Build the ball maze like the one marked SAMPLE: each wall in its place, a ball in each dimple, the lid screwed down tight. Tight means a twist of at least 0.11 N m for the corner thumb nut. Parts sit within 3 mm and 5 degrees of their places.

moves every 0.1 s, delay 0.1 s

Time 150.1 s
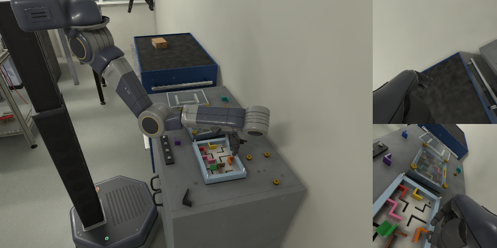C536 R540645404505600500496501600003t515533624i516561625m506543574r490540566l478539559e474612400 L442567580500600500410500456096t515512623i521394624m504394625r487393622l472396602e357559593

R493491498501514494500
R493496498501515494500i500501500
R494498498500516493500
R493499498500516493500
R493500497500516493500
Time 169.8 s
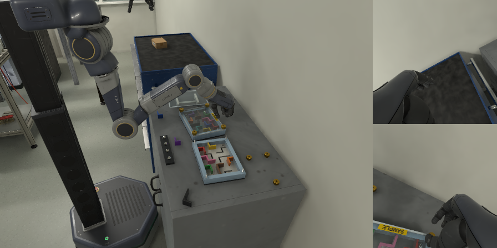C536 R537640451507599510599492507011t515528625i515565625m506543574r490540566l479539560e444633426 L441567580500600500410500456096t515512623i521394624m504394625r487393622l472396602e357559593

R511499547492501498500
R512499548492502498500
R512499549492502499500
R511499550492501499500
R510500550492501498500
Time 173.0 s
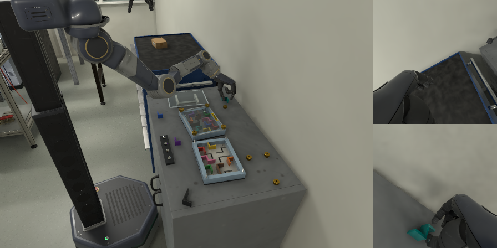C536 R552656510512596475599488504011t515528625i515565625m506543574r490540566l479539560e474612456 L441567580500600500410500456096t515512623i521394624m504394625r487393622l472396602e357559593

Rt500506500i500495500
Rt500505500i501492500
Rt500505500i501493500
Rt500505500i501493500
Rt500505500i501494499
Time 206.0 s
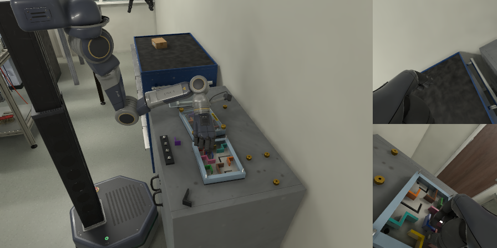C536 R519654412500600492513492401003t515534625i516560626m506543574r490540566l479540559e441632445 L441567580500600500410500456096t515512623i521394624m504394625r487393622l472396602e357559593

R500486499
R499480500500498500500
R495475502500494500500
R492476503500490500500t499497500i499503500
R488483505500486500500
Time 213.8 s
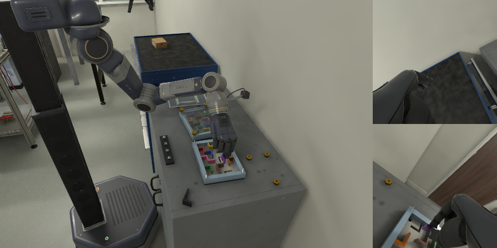C536 R533642393501599490518490402000t515539625i516554626m506545564r490542558l478541552e460623454 L441567580500600500410500456096t515512623i521394624m504394625r487393622l472396602e357559593

R503514495
R499509499
hold
R499500500500500500500
hold
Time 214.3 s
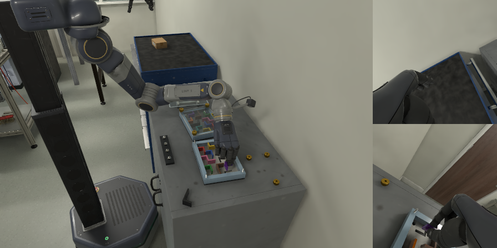C536 R535647391501599490512490401000t515539625i516554626m506545564r490542558l478541552e462622453 L441567580500600500410500456096t515512623i521394624m504394625r487393622l472396602e357559593

R500500499
R500502499
R501504500
R500507500501500500500
R500508499
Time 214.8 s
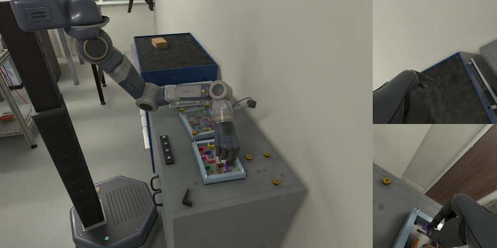C536 R535649391500600490512490401000t515539625i516554626m506545564r490542558l478541552e462622453 L441567580500600500410500456096t515512623i521394624m504394625r487393622l472396602e357559593

R500509498
R500509498
R499507499
R499504499
R499502499
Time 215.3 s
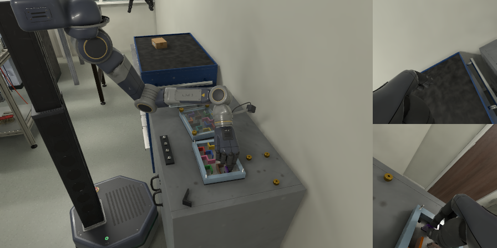C536 R536653391500600491512491401000t515539625i516554626m506545564r490542558l478541552e461623452 L441567580500600500410500456096t515512623i521394624m504394625r487393622l472396602e357559593

hold
hold
hold
R500500499501500500500
R500501498502500500500
R499501498
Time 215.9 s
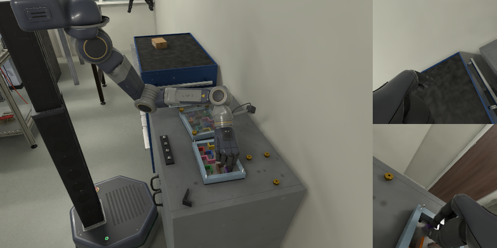C536 R536653391500600492512492401000t515539625i516554626m506545564r490542558l478541552e461623452 L441567580500600500410500456096t515512623i521394624m504394625r487393622l472396602e357559593

hold
R499501500
hold
R499501499
R499501499
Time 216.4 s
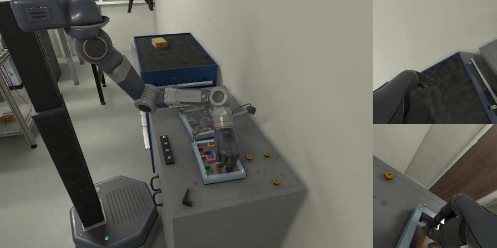C536 R536654391500600492512492401000t515539625i516554626m506545564r490542558l478541552e461623452 L441567580500600500410500456096t515512623i521394624m504394625r487393622l472396602e357559593

hold
hold
hold
R499500499500499499500
R498500499501499498500
R498500499501499498500
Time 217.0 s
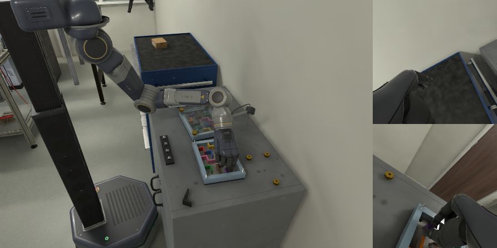C536 R535655391501600492513492401000t515539625i516554626m506545564r490542558l478541552e461623452 L441567580500600500410500456096t515512623i521394624m504394625r487393622l472396602e357559593

R499501499500499498500
hold
R499500499
hold
hold
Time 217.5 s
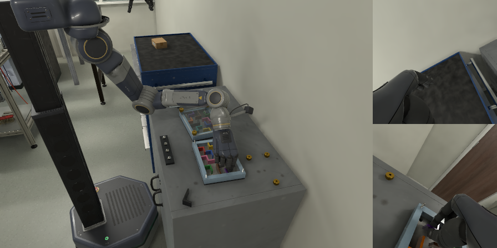C536 R535655391503600493514492401000t515539625i516554626m506545564r490542558l478541552e459624451 L441567580500600500410500456096t515512623i521394624m504394625r487393622l472396602e357559593

Rt501504499i501496499
Rt500501500i500499500
Rt500499500i500501500
Rt500497500i500503500
R499500499t500496499i499504499
Rt500496499i499505499m500500502r500500502l500500502
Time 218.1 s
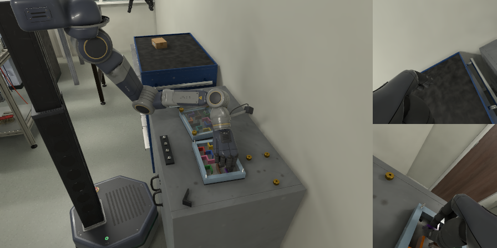C536 R535655391503600493513492401000t515536625i516556626m506545564r490542558l478541552e459624451 L441567580500600500410500456096t515512623i521394624m504394625r487393622l472396602e357559593

Ri499503500m500498504r500499504l500500503
Rt500499500m500498505l500500503
Rm500499504r500500504l501498503
Ri500501500m500499504r500501503l501498503
Rm500500502r500500502l501499503
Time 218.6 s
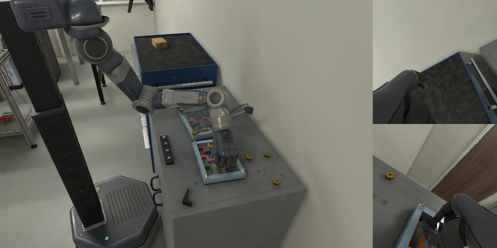C536 R535655391503600493513492401002t515533624i516559626m506543570r490541563l478540557e459624451 L441567580500600500410500456096t515512623i521394624m504394625r487393622l472396602e357559593

Rm500500502r500500502
Rm500501502l500500502
R499499499r500499501l500500501
R500498499m500501502r500499501
R500496499i500502500
R499494499i500501500
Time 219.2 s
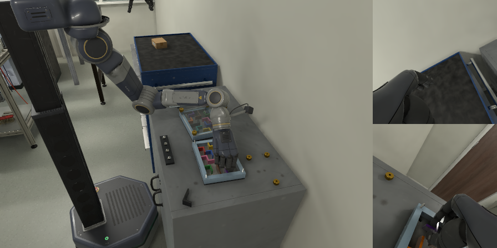C536 R535654391503600493513492401003t515533624i516560625m506543573r490541565l479539560e459624451 L441567580500600500410500456096t515512623i521394624m504394625r487393622l472396602e357559593

R499491499
R499487500i500499500
R498481498500497500500
R496476496500492500500
R493478494501488500500t500495500i499505500
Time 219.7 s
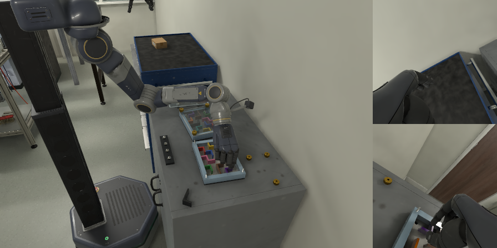C536 R535647390504600493517492402003t515533624i516560625m506544574r490540566l479539560e461623452 L441567580500600500410500456096t515512623i521394624m504394625r487393622l472396602e357559593

R491484492501484500500e493504498
R491490491500483500500e490506496
R491494492499483500500e489508493
R491497491500482500500i500501500
R491499491500482500500
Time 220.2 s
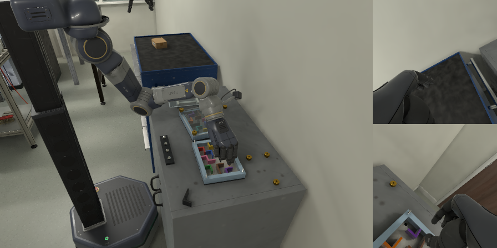C536 R531640387505600494543492410010t515529624i515564625m506544574r490540566l479539560e457626450 L441567580500600500410500456096t515512623i521394624m504394625r487393622l472396602e357559593

R491499491500482499500
R491499492500482499500
R490500492500483500500
R491500491500483500500
R491500491500482500500
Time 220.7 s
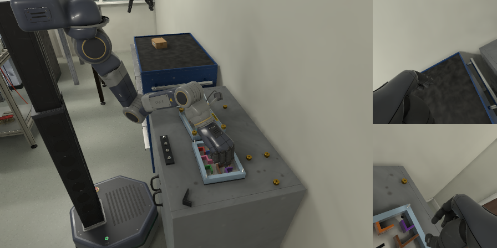C536 R526640383507600496570492429010t515529624i515565625m506544574r490540566l479539560e451630444 L441567580500600500410500456096t515512623i521394624m504394625r487393622l472396602e357559593

R490500491500482500500
R491500491500482500500
R491500491500483499500
R491501492500483499500
R491501492500483500500
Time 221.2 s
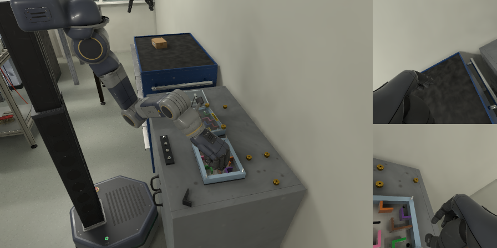C536 R521640378509600498591491460010t515529624i515565625m506544574r490540566l479539560e452631437 L441567580500600500410500456096t515512623i521394624m504394625r487393622l472396602e357559593

R492500491500483500500
R492499492500482500500
R491500492500482500500
R491500492500482500500
R491500492500482500500
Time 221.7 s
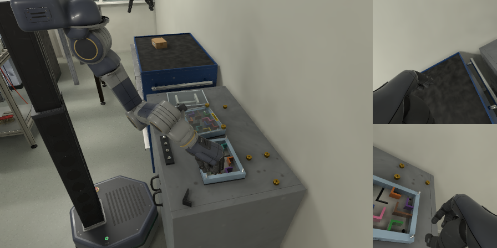C536 R518640374509600501599491489010t515529624i515565625m506544574r490540566l479539560e457629432 L441567580500600500410500456096t515512623i521394624m504394625r487393622l472396602e357559593

R491500491500482500500
R491500491500482500500
R491499492500483500500
R491499492500483500500
R492499492500483499500
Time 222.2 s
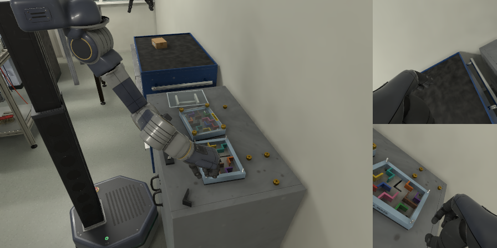C536 R512640370508600504596491526010t515529624i515565625m506544574r490540566l479539560e465625420 L441567580500600500410500456096t515512623i521394624m504394625r487393622l472396602e357559593

R492499493500484499500
R493499493500487500500
R494499493500488500500e488501477
R494499494500487500500e470508468
R492501494500485500500e464506464
